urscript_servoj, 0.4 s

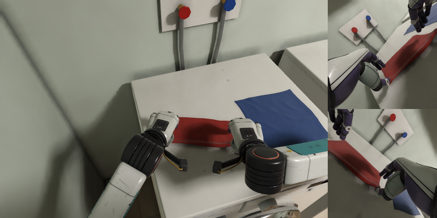R joints 66 30 -81 123 8 -109 89, 517 -70 39, 32 -15 -94, 90 -26 35, 36, tips 15 22 122, 21 73 123, 4 73 123, -12 73 119, -28 76 108. L joints 42 40 -40 111 40 -54 15, 590 99 41, 32 -16 -93, -77 53 -35, 33, tips 15 -24 122, 21 -72 123, 4 -72 123, -13 -73 120, -28 -74 108. Torso joints 351. Camera 209 194 608, 64 -13 -76, -26 -97 -5
servoj([1.1567, 0.5282, -1.4132, 2.1429, 0.1341, -1.9100, 1.5572]) # right
rq_move(157) # right
set_thumb([0.015, 0.022, 0.122]) # right
set_index([0.021, 0.073, 0.123]) # right
set_middle([0.004, 0.073, 0.123]) # right
set_ring([-0.012, 0.073, 0.119]) # right
set_little([-0.028, 0.076, 0.108]) # right
servoj([0.7357, 0.7044, -0.7018, 1.9405, 0.6968, -0.9440, 0.2598]) # left
rq_move(164) # left
set_thumb([0.015, -0.024, 0.122]) # left
set_index([0.021, -0.072, 0.123]) # left
set_middle([0.004, -0.072, 0.123]) # left
set_ring([-0.013, -0.073, 0.120]) # left
set_little([-0.028, -0.074, 0.108]) # left
set_torso([0.351])

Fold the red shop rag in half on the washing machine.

servoj([1.2855, 0.6305, -1.1862, 2.2248, 0.5859, -1.9622, 1.4960]) # right
rq_move(92) # right
set_thumb([0.015, 0.010, 0.122]) # right
set_index([0.021, 0.084, 0.123]) # right
set_middle([0.004, 0.085, 0.123]) # right
set_ring([-0.012, 0.086, 0.119]) # right
set_little([-0.028, 0.087, 0.105]) # right
servoj([1.0335, 0.6958, -0.7071, 1.8132, 0.9948, -1.2916, 0.1876]) # left
rq_move(91) # left
set_thumb([0.015, -0.010, 0.122]) # left
set_index([0.021, -0.085, 0.123]) # left
set_middle([0.004, -0.085, 0.123]) # left
set_ring([-0.013, -0.086, 0.120]) # left
set_little([-0.028, -0.086, 0.105]) # left
set_torso([0.353])
